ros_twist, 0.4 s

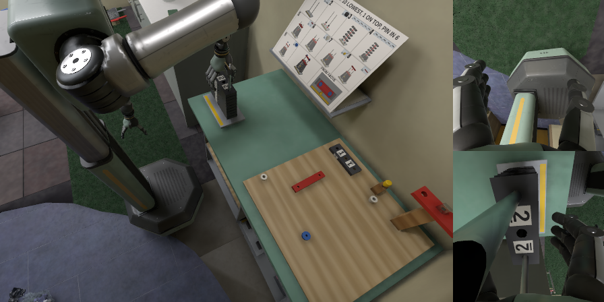R 487 30 1006, 0 0 -100, -100 1 0, 80, tips 0 -53 145, 23 45 147, 0 45 147, -23 45 147. L -21 363 471, -17 -12 -98, 96 -25 -13, 126, tips 0 76 145, 23 -74 147, 0 -74 147, -23 -74 147. Base. Camera 154 -676 1701, 24 45 -86, 90 -44 2

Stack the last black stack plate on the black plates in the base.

right_twist: {linear: {x: -0.001, y: 0.000, z: 0.180}, angular: {x: 0.00, y: 0.00, z: 0.00}}
right_gripper: {position: 0.076}
right_thumb: {thumb_x: 0.000, thumb_y: 0.010, thumb_z: 0.000}
right_index: {index_x: 0.000, index_y: 0.000, index_z: 0.000}
right_middle: {middle_x: 0.000, middle_y: 0.000, middle_z: 0.000}
right_ring: {ring_x: 0.000, ring_y: 0.000, ring_z: 0.000}
left_twist: {linear: {x: 0.000, y: 0.000, z: 0.000}, angular: {x: 0.00, y: 0.00, z: 0.00}}
left_gripper: {position: 0.126}
left_thumb: {thumb_x: 0.000, thumb_y: 0.000, thumb_z: 0.000}
left_index: {index_x: 0.000, index_y: 0.000, index_z: 0.000}
left_middle: {middle_x: 0.000, middle_y: 0.000, middle_z: 0.000}
left_ring: {ring_x: 0.000, ring_y: 0.000, ring_z: 0.000}
cmd_vel: {linear: {x: 0.000, y: 0.000}, angular: {z: 0.000}}
